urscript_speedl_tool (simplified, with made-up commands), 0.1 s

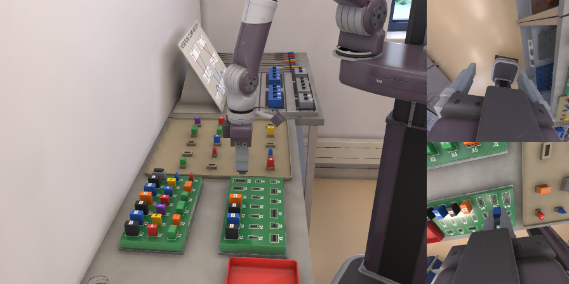R 51 543 918, 0 100 1, 12 -1 99, 15. L 418 450 539, 0 100 0, -81 0 59, 94. Base. Camera 644, -2 46 89, 100 4 0

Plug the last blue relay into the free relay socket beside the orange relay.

right: speedl(in_tool([0.029, -0.147, 0.063, 0.00, 0.00, 0.00]), a=5)
right: rq_move(255)
left: speedl(in_tool([0.000, 0.000, 0.000, 0.00, 0.00, 0.00]), a=5)
left: rq_move(0)
set_base([0.000, 0.000, 0.00])
